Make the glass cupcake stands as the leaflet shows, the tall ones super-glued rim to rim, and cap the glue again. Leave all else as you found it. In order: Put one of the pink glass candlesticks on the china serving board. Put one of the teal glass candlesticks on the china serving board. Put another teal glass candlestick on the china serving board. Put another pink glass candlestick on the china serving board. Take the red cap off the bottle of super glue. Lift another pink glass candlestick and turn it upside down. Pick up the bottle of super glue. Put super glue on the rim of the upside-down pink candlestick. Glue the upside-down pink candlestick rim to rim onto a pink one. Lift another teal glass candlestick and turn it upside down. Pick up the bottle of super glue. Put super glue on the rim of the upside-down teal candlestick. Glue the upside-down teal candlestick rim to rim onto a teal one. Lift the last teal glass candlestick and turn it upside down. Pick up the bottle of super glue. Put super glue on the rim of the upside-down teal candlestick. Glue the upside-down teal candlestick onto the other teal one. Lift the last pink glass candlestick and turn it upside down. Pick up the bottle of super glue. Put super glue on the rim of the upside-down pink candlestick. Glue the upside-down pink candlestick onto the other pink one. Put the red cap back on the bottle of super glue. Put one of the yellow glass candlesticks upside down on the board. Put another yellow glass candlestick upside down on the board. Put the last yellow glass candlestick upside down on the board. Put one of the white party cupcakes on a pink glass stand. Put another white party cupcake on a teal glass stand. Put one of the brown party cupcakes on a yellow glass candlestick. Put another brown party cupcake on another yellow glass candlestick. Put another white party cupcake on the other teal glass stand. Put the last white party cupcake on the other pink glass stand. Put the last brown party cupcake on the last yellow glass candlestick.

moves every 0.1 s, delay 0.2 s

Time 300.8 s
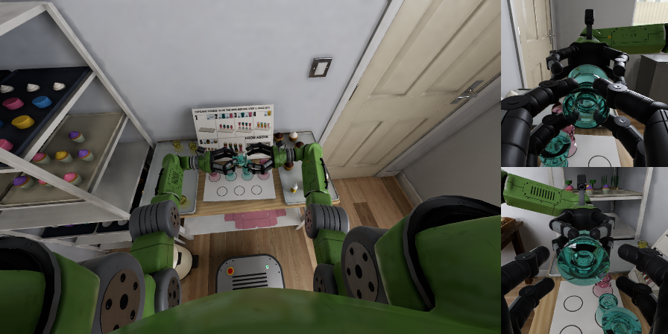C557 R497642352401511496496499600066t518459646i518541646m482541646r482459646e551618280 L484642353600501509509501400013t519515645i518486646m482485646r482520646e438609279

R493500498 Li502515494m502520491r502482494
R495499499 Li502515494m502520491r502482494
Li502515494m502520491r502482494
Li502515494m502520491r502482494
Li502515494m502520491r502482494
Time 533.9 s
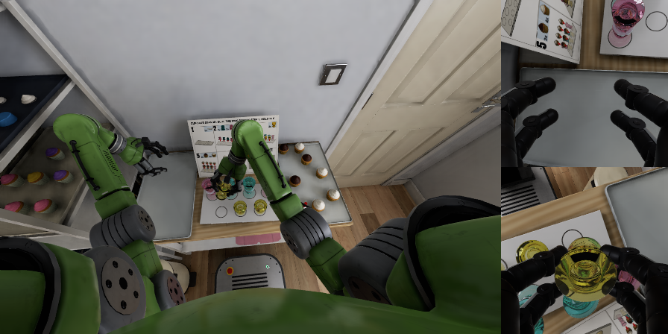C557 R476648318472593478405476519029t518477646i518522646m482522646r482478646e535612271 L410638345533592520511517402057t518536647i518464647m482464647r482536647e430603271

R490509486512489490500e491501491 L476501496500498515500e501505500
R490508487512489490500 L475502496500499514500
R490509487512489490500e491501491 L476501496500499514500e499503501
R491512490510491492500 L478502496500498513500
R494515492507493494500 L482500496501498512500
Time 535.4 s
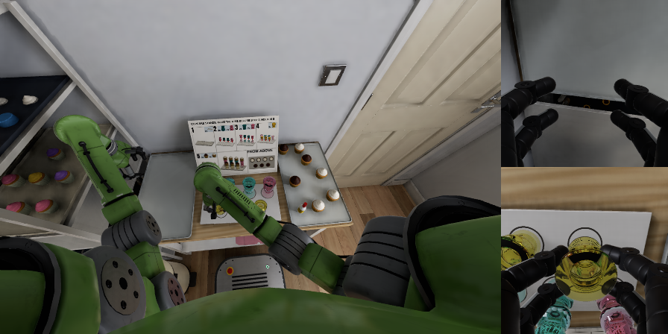C557 R467676311498600500401498489028t518478646i518522646m482522646r482480645e527625264 L387640341497598521508521403057t518536647i518464647m482464647r482536647e429609269

R502506500m501489497
R502504499
hold
hold
hold
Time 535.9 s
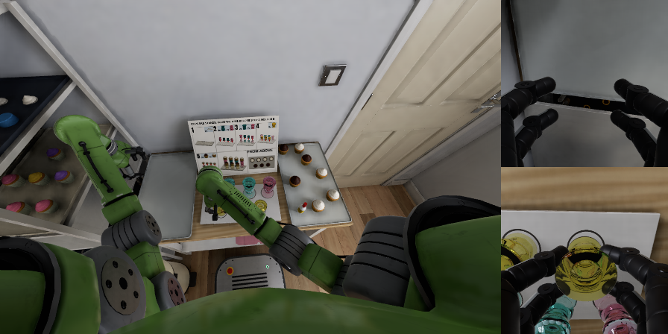C557 R467679311498600500401498489028t518478646i518522646m482522646r482480645e528626264 L387640341497598521508521403057t518536647i518464647m482464647r482536647e429609269

hold
hold
L502499500
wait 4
R501500499
R501501499
R500502499
R500502499
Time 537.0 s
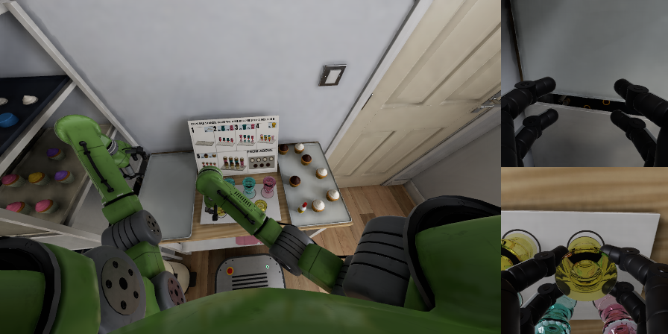C557 R467679311498600500401498489028t518478646i518522646m482522646r482480645e528626264 L387640341497598521508521403057t518536647i518464647m482464647r482536647e429609269

R501502499
R501501499
R501501499
hold
R501501499
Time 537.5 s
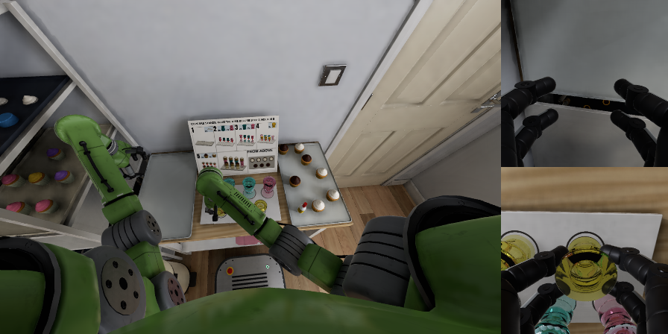C557 R467681311498600500401498489028t518478646i518522646m482522646r482480645e528627264 L387640341497598521508521403057t518536647i518464647m482464647r482536647e429609269

R501501499
R501501499
R501502499
Rt500508497i501486496m501488496r501514495
R501499499t500509497i501484495m501486495r501516494
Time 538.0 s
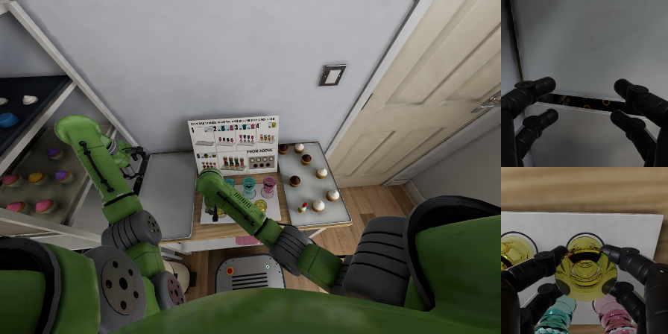C557 R467681311498600500401498489028t518478646i518522646m482522646r482480645e528627264 L387640341497598521508521403057t518536647i518464647m482464647r482536647e428609269

Rt500510497i501483495m501485496r501517494
Ri501483495m501485496r501517494
Ri501483495m501485496r501517494
Ri501483495m501486496r501517494
hold
Rt499507498i501487496m501489497r501513496
Rt500502499i500496499m500496499r500504499
Rt500499500i500501500m500501500r500499500
Rt500499500
Rt500499500i500502500m500502500r500498500
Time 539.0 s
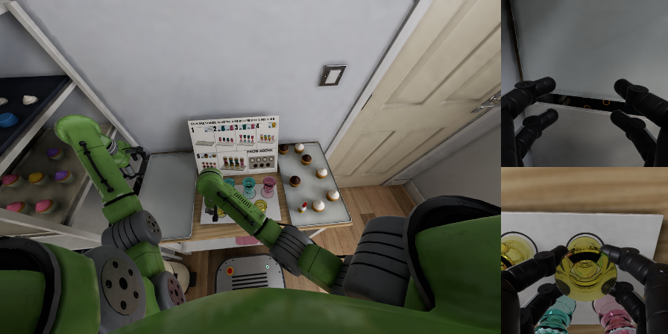C557 R467681311498600500401498489030t519477646i518523646m482523646r482479646e528627264 L387640341497598521508521403057t518536647i518464647m482464647r482536647e429609269

Rt500498500i500503500m500502500r500497500
Rt500494500i500506500m500507500r500493500
Rt500487500i500514500m500514500r500485501
Rt500487500i500515500m500516500r500485501
Ri500510500m500510500
Rm500504500
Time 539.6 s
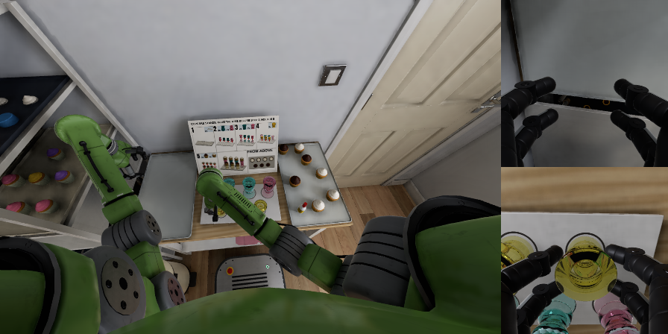C557 R467681311498600500401498489049t519467646i518532646m482533647r482469646e528627264 L387640341497598521508521403057t518536647i518464647m482464647r482536647e429609269

hold
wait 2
R501499499
R501498499
R501495499
R501493499
